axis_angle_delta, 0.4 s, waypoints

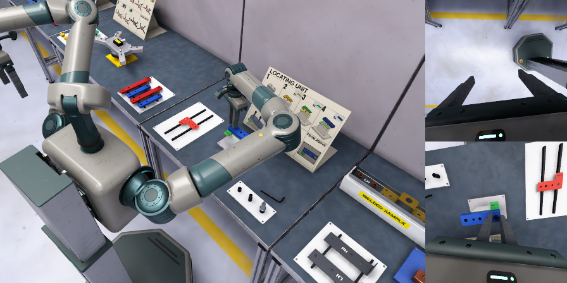R 616 -120 131, 0 0 -100, 44 90 0, 22. L 78 571 316, 0 0 -100, 0 -100 0, 128. Base. Camera -199 -664 1069, 53 43 -73, 63 -78 0

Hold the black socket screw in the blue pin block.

right position: 0.0 0.1 -0.1; rotation: 0.00 0.00 1.00 60.1
left position: 0.0 0.0 0.0
base: 0.0 0.0 0.0
